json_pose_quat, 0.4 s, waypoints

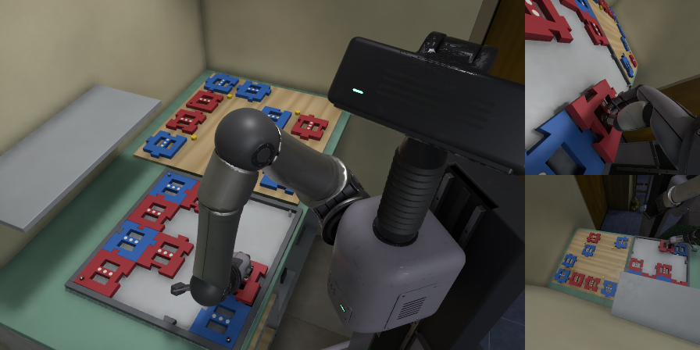R 264 -173 856, -18 -5 -98, -54 -83 15, 10, tips 15 36 104, 17 59 107, 3 58 109, -8 34 54. Base. Camera 372 321 1655, -23 -69 -69, -95 31 0
{"arm": {"position": [0.264, -0.173, 0.856], "rotation": [0.052, 0.953, -0.288, -0.081], "gripper": 0.010, "thumb": [0.015, 0.036, 0.104], "index": [0.017, 0.059, 0.107], "middle": [0.003, 0.058, 0.109], "ring": [-0.008, 0.034, 0.054]}, "base": [0.000, 0.000, 0.000]}

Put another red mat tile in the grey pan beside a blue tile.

{"arm": {"position": [0.263, -0.173, 0.854], "rotation": [0.051, 0.953, -0.289, -0.081], "gripper": 0.000, "thumb": [0.016, 0.052, 0.097], "index": [0.017, 0.048, 0.104], "middle": [0.003, 0.052, 0.107], "ring": [-0.009, 0.034, 0.053]}}
